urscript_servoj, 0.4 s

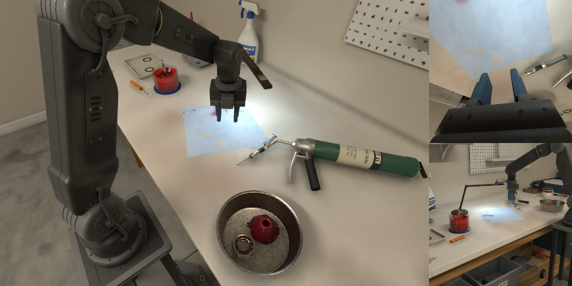R joints -21 18 104 -1 58 -28, 401 99 114, -1 -1 -100, 76 -65 0, 38. Camera 75 -297 530, 39 57 -72, 81 -59 -2
servoj([-0.3636, 0.3185, 1.8224, -0.0093, 1.0100, -0.4963])
rq_move(152)

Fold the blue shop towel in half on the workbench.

servoj([-0.4789, 0.4956, 1.6731, -0.0004, 0.9754, -0.6302])
